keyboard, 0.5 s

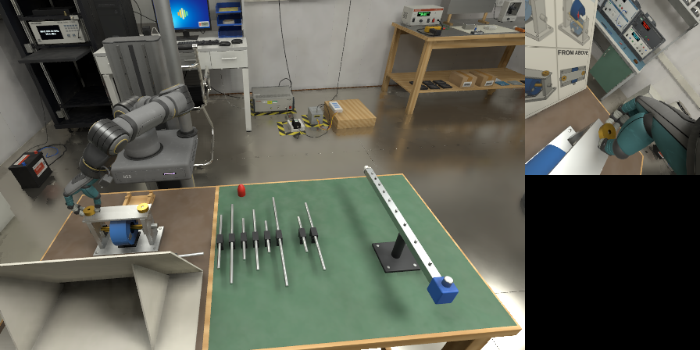R -449 503 542, 1 100 0, -98 1 -18, 21, tips 11 22 104, 18 56 105, 3 56 105. Base. Camera 637, -1 60 80, 100 2 0

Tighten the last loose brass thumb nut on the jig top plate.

> f1 s2 e3 z5 thumb -5 -19 5 index 1 14 3 middle 0 5 0
